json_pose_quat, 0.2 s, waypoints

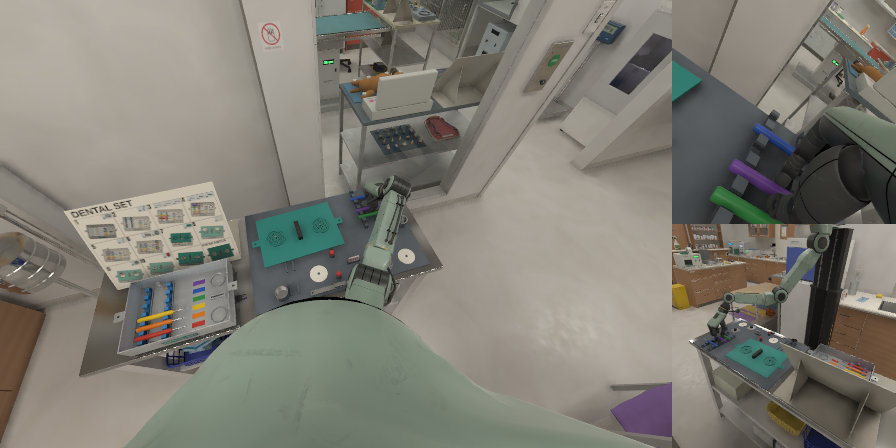R 734 -224 894, 0 0 -100, 99 13 0, 0, tips 20 43 148, 21 71 150, 8 53 86, -13 48 76. Base. Camera 102 -8 1699, 57 -6 -82, -11 -99 0
{"arm": {"position": [0.734, -0.224, 0.894], "rotation": [0.001, 0.659, 0.752, 0.000], "gripper": 0.000, "thumb": [0.020, 0.043, 0.148], "index": [0.021, 0.071, 0.150], "middle": [0.008, 0.053, 0.086], "ring": [-0.013, 0.048, 0.076]}, "base": [0.000, 0.000, 0.000]}

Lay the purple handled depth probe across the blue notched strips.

{"arm": {"position": [0.733, -0.222, 0.916], "thumb": [0.020, 0.050, 0.146], "index": [0.022, 0.062, 0.148], "middle": [0.008, 0.053, 0.082], "ring": [-0.013, 0.049, 0.074]}}
